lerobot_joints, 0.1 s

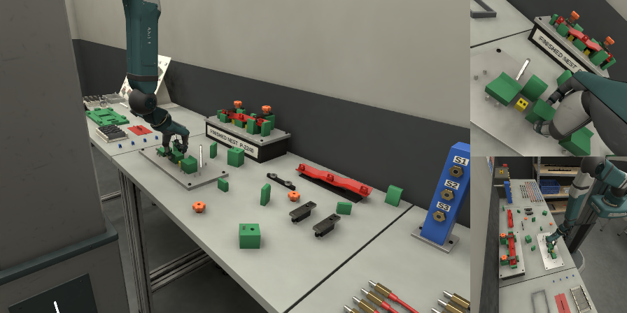R joints 81 62 123 -43 9, 150 -430 28, 10 1 -100, 3 -100 0, 17, tips 15 24 124, 16 68 125, 7 44 64. Torso joints 855. Base. Camera -683 -9 445, 71 -57 -42, -62 -79 3
{"j1.pos": 80.9, "j2.pos": 62.4, "j3.pos": 122.9, "j4.pos": -42.5, "j5.pos": 9.3, "grip.pos": 17, "thumb_x.pos": 15.2, "thumb_y.pos": 24.3, "thumb_z.pos": 124.2, "index_x.pos": 15.6, "index_y.pos": 68.3, "index_z.pos": 125.1, "middle_x.pos": 6.7, "middle_y.pos": 43.5, "middle_z.pos": 64.3, "t1.pos": 855.4, "forward.pos": 0.0, "left.pos": 0.0, "turn_left.pos": 0.0}

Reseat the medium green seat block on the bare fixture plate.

{"j1.pos": 80.9, "j2.pos": 61.7, "j3.pos": 123.6, "j4.pos": -42.4, "j5.pos": 9.3, "grip.pos": 2, "thumb_x.pos": 16.8, "thumb_y.pos": 43.4, "thumb_z.pos": 119.2, "index_x.pos": 18.1, "index_y.pos": 49.7, "index_z.pos": 119.2, "middle_x.pos": 6.7, "middle_y.pos": 44.3, "middle_z.pos": 63.1, "t1.pos": 855.4, "forward.pos": -0.2, "left.pos": 0.0, "turn_left.pos": 0.0}
